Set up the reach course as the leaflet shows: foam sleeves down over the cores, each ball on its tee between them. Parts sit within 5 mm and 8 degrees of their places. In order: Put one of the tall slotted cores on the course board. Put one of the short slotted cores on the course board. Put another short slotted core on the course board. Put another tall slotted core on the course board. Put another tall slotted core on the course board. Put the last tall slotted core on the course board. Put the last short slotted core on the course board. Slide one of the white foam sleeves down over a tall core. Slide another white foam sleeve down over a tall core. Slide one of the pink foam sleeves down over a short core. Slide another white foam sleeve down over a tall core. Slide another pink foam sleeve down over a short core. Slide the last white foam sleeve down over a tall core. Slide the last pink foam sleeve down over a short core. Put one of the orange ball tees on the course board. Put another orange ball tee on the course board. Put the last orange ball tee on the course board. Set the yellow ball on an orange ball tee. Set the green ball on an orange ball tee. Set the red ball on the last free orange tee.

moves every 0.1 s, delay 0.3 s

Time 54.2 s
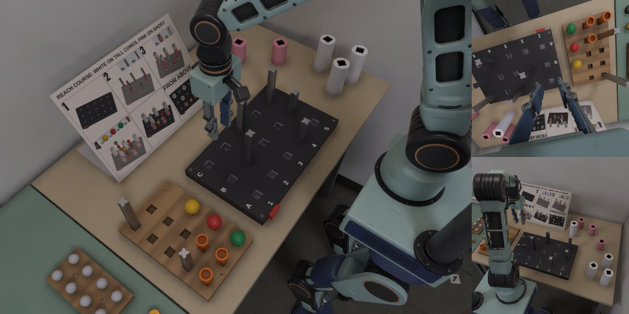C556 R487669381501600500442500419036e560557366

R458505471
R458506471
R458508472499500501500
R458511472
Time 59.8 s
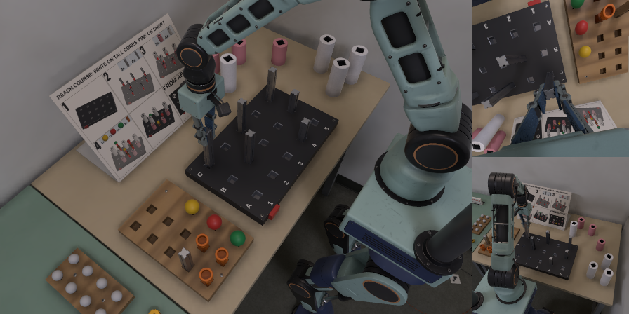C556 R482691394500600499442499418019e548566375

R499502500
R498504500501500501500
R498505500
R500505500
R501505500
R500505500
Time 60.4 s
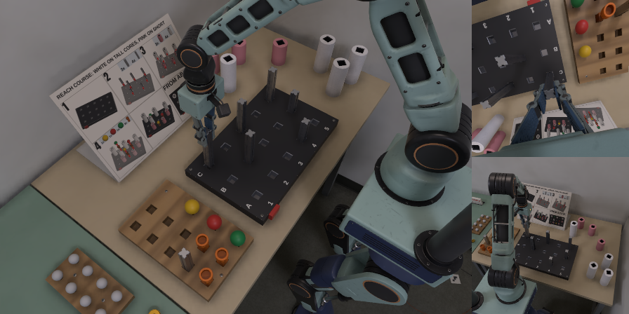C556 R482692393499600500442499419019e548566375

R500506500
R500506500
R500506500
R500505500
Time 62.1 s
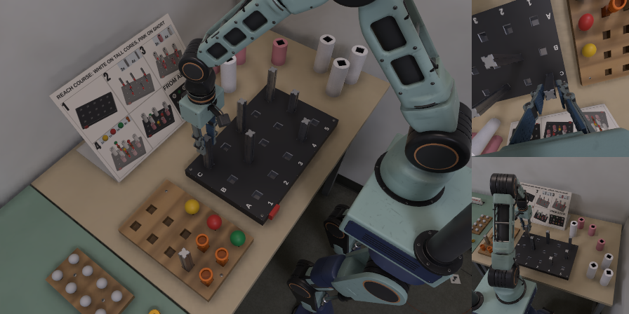C556 R482699393499600500442500418030e544569376

R500460499
R499453494
R497455480
R495464465499500499506
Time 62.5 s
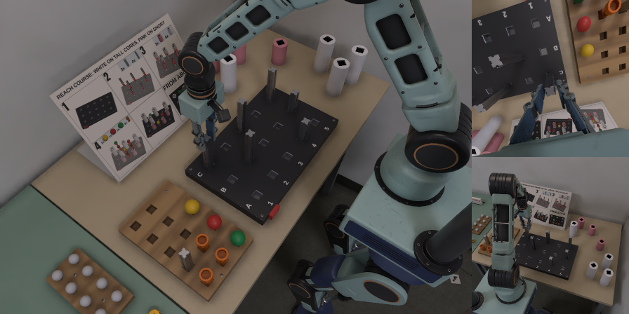C556 R482691394499600500442500418030e550565374

R494479454
R494491449
R493500446
R493505445
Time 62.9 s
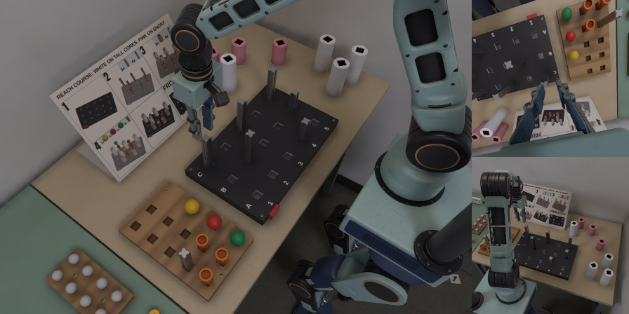C556 R480673383499600500442499418033e556560367

R493510447
R493513447
R493516448
R494518449
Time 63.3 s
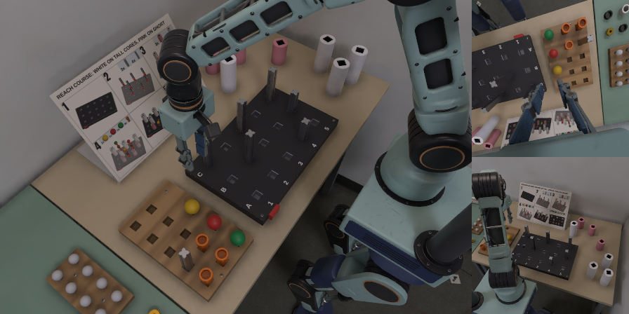C556 R477674359500600500442500419036e553560360

R494521450
R494523454
R495526462
R496527471
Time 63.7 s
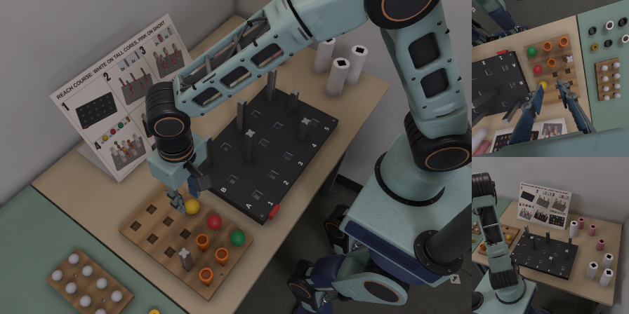C556 R475681336500600500442500419036e546565352

R498522485
R500516496
R501509501
R500504501
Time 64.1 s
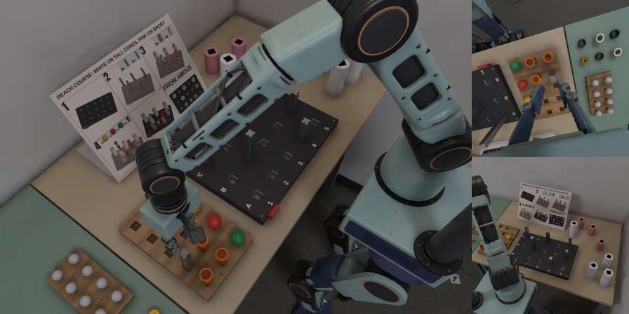C556 R473693320500600500442500418036e539571345

R500501500
hold
hold
R500507500
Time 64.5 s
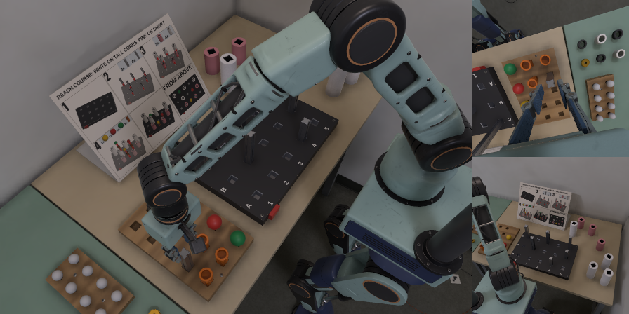C556 R473696320500600499442499419036e538572345

R499516501
R499525501
R499529500
R500525499
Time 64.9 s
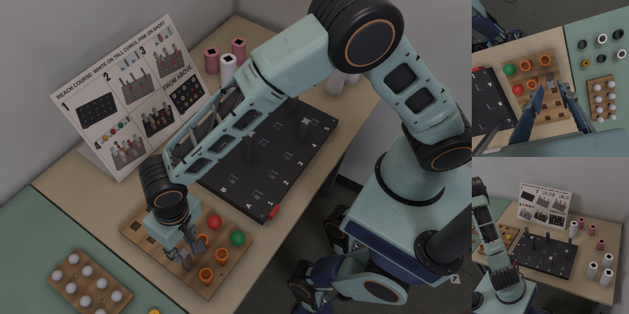C556 R473700320500600499442499418036e536573345

R500518499
R500509500
hold
R500500500500499500500
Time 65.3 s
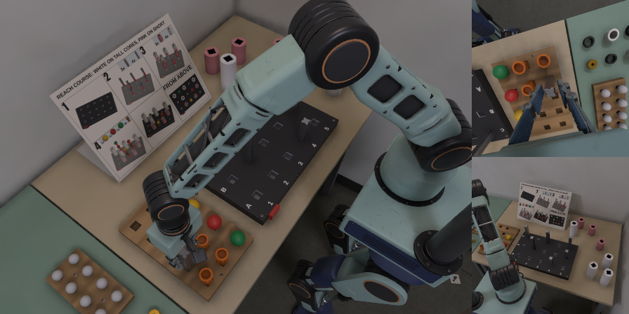C556 R472710320500600499442500419036e531578344

R500499500500499500464
hold
hold
hold
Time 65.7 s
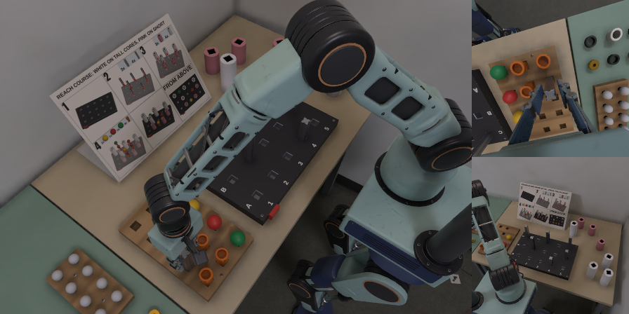C556 R472711320500600499443499418036e531579344

hold
hold
hold
hold
R500498500
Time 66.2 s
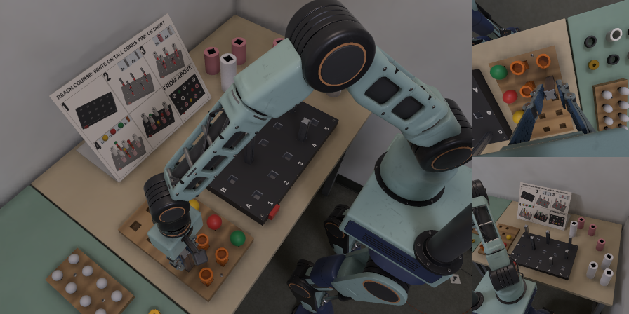C556 R472711320500600499443499418021e531579344

R500489500
R501477500
R502463501
R504453504
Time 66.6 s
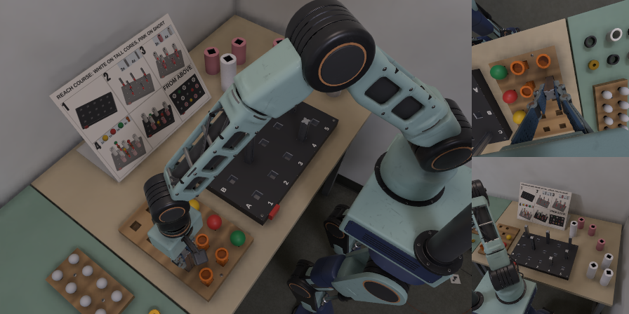C556 R472710320500600499443499418019e532578344

R512454514
R521463525
R528474534
R533484538500501499500
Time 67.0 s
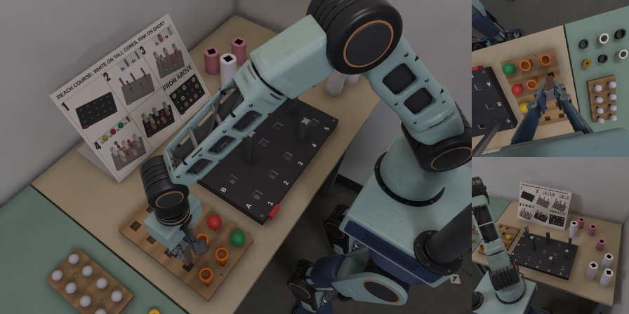C556 R474693322499600499443499418019e542568347

R534493540
R535498541
R534501540
R535504540
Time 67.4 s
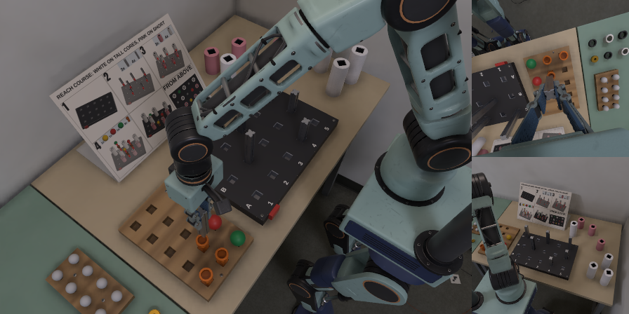C556 R487683337499600499442498418019e557558354

R535507541
R534509540
R534511540
R533513539
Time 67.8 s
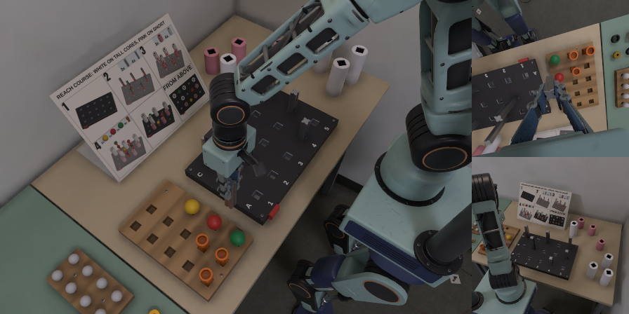C556 R502684355499600499442499418019e568553358

R533515538
R531518537
R527521532
R520522523
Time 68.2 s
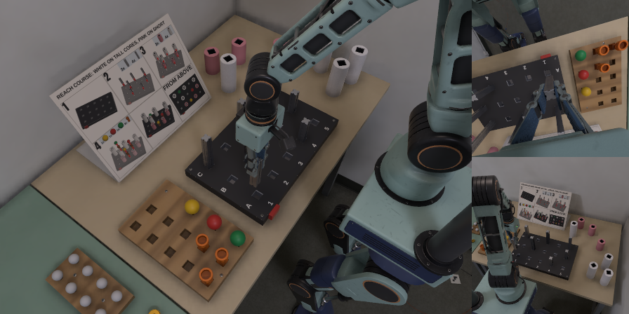C556 R517689372499600499442499418019e574552362

R511521513
R503516504
R500509500
R500504499
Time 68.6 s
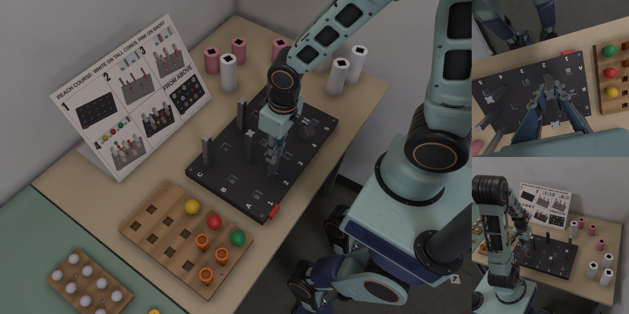C556 R528698385500600499442499418019e570554368

hold
hold
hold
R500501500
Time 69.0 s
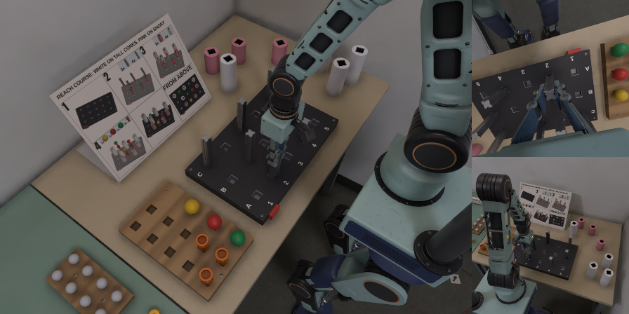C556 R528702385500600499442499418019e567555369

R499503500
R499504500
R499505499
R500506499
R500506500
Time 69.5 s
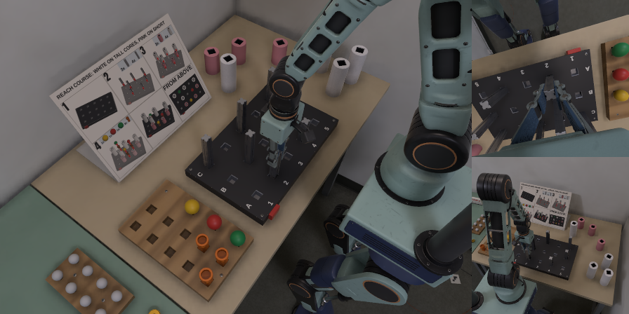C556 R528703385500600499442499418019e566556369

R500505501
R500505500
R500506499500500500500
R500506499
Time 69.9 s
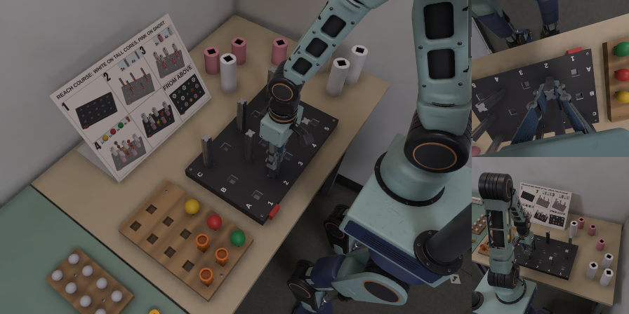C556 R528706385500600500442499418019e564557370

R500505500
R500505500
R500506500
R500506500
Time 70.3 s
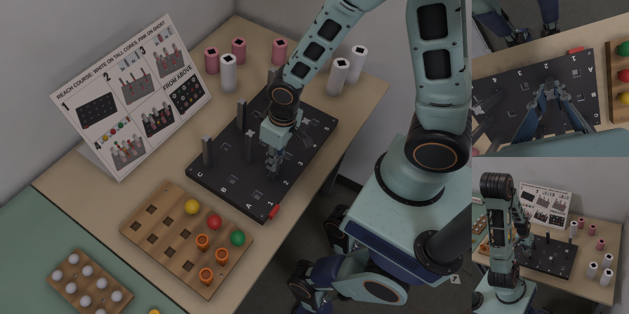C556 R528708385500600500442500418019e561558371

R500504500
hold
hold
R500500500
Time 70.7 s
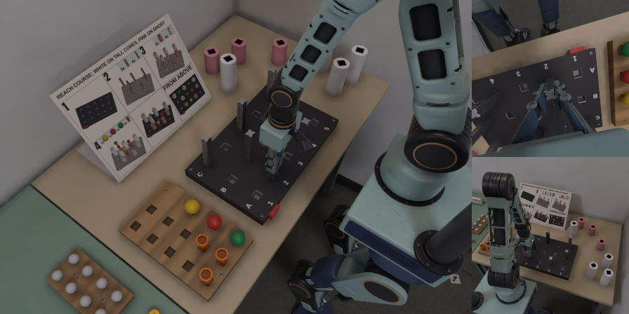C556 R528710385500600500442499418019e559559372

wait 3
R500500500500500500515
R500500500500500500511
hold
hold
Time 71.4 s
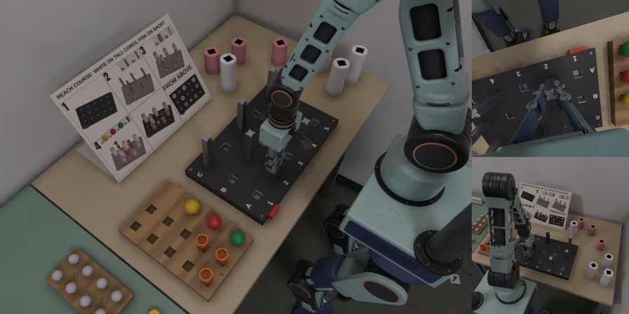C556 R528710385500600500442499418021e559559372

R500496500
R500487500
R501476499
R501462500
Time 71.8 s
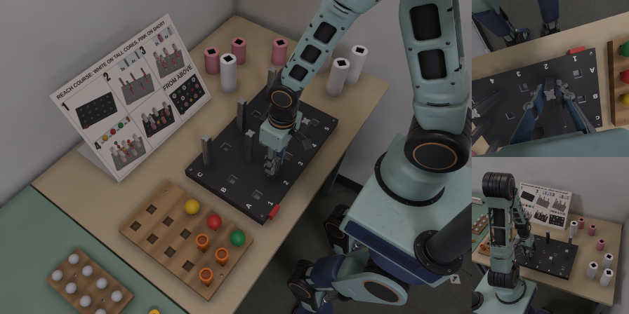C556 R528710385500600500442499418030e560559372

R504454506500499500500
R511457517500498500500
R517466528500497500500
R522475537500496499500
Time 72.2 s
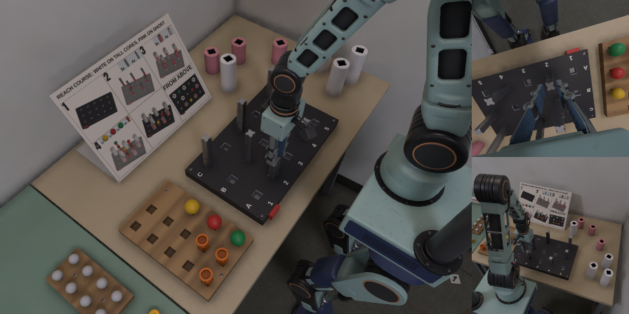C556 R528694386499600500443499418030e575552365

R526483541500496499540
R528488544500496499540
R528492545500497499540
R528496545500497499500
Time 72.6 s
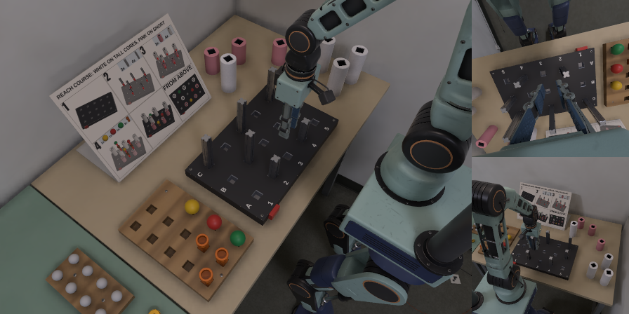C556 R538682401499600500447499415032e587550362

R528499545501496499500
R528500545501496499500
R528502544501497499500
R528503545501497499500
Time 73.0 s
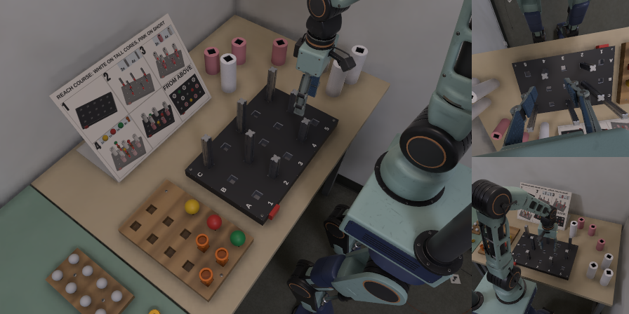C556 R550680420499600499452499412072e587550367

R528504544501497499500
R528505544501497499500
R527506544501496500500
R528506544501496500500
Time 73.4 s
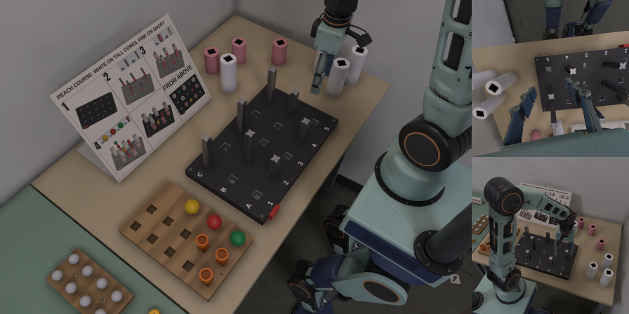C556 R563681440500600499456499410072e584553378

R528507544501497499500
R527509544501497499500
R524510539501497500500
R520510531502498500500
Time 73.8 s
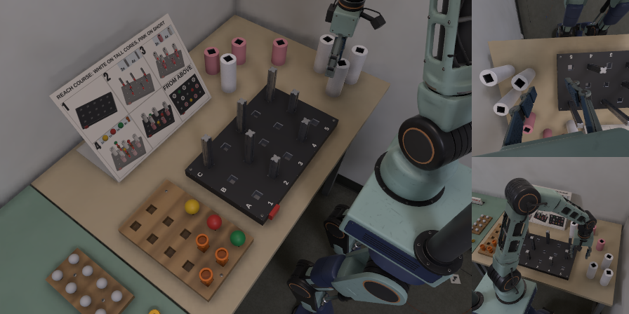C556 R575683459500600499462499408072e582558392

R513511520502499500500
R505513509501499500500
R501512502
R499507500
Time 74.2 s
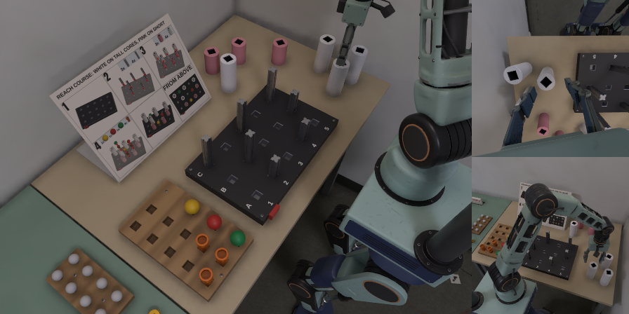C556 R584688473500600499465499406072e584565404

hold
R500501500
hold
R500500500
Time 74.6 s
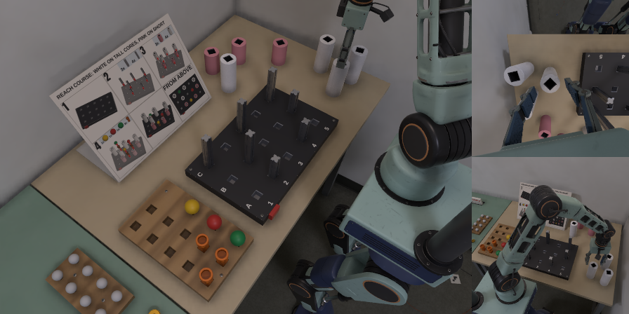C556 R584692474500600500465500406072e584566406

hold
R500502500
R500510501
R501518501
R501526500
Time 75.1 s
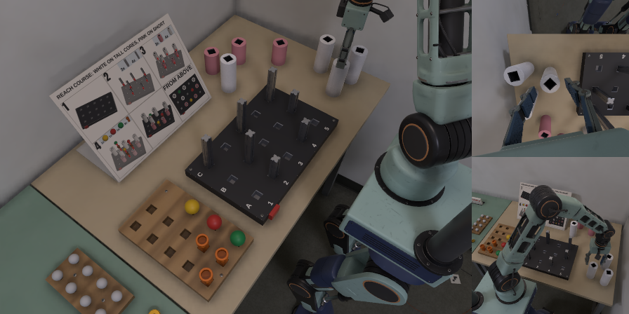C556 R584692474500600500465500406072e584566406

R500528500
R500523500
R500515500
hold
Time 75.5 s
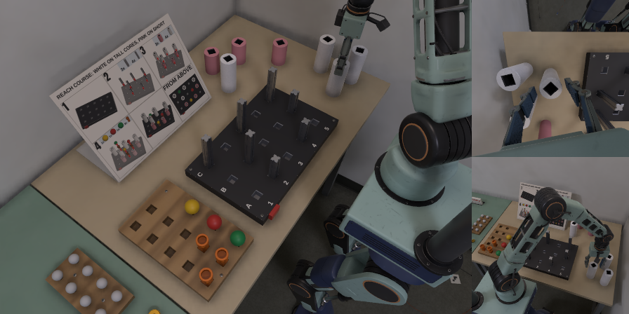C556 R584702474500600499465500406072e583571411

hold
hold
R500500500500500499460
R500500500500500499460
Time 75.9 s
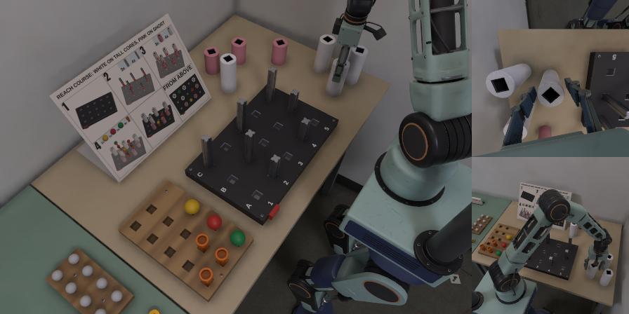C556 R584706474500600500465500406072e583572413

R500500500500500500460
R500500500500500500460
R500500500500500500490
R500500500500500500490
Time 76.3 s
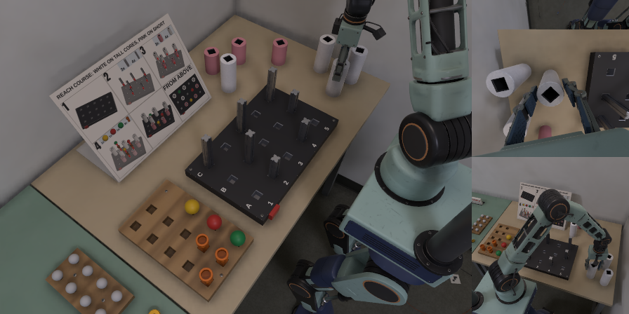C556 R584706474501600500465500406051e582572413

R500496500500500500490
R500486500
R499473499
R498460498500501500500
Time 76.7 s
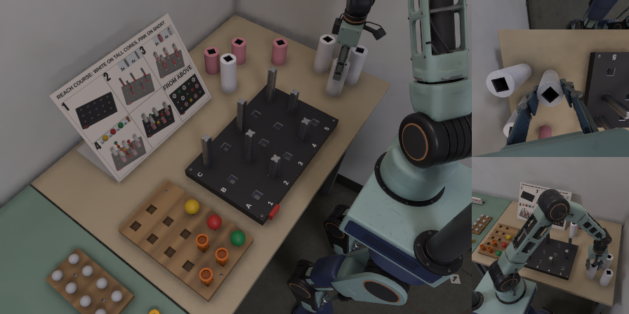C556 R584706474501600500465500406050e582572413

R494454493500504500500
R485456484499508500500
R476461475499511500500
R471468469499511500500
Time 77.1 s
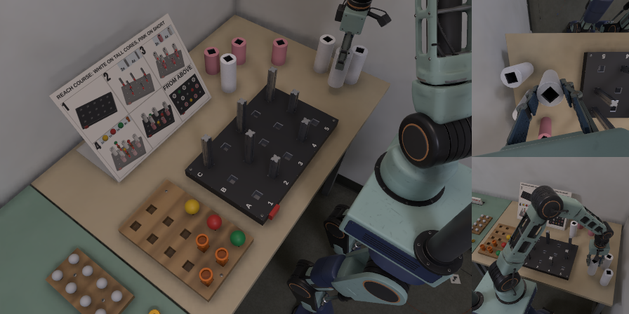C556 R583690473501600500463501407050e583565403

R469475467499510500500
R467479466499510500500
R465481464499510500500
R465484462499510500500
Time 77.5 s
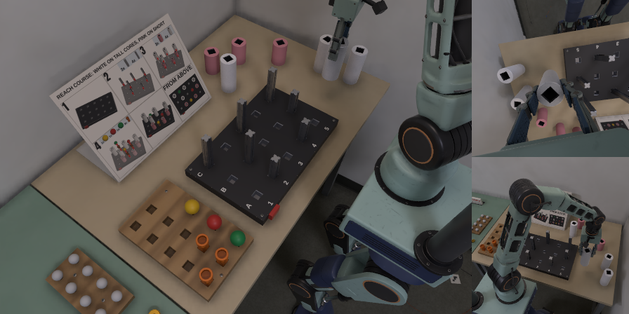C556 R571675460501600500448500414050e582556387

R466486463499510501500
R464487463499510501500
R464489463499510500500
R464490462499510500500
